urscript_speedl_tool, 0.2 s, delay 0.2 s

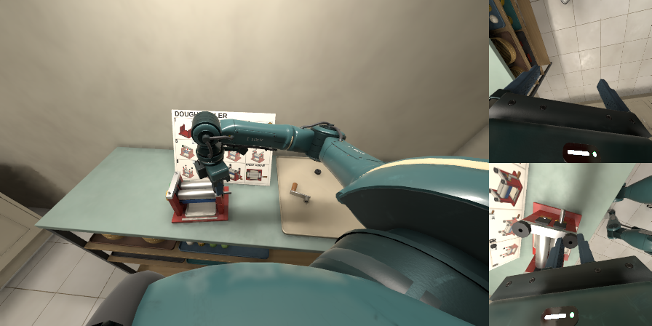R -85 402 317, 0 100 0, 51 0 -86, 26. L -486 308 -89, 0 100 0, -48 0 -88, 110. Base. Head -31 43. Camera 561, 0 69 73, 100 0 0

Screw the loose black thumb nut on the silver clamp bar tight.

speedl(in_tool([0.000, 0.000, 0.010, 0.00, 0.00, -0.29]), a=5) # right
rq_move(160) # right
speedl(in_tool([0.000, 0.000, 0.000, 0.00, 0.00, 0.00]), a=5) # left
rq_move(0) # left
set_base([0.000, 0.000, 0.00])
set_head([0.00, 0.00])
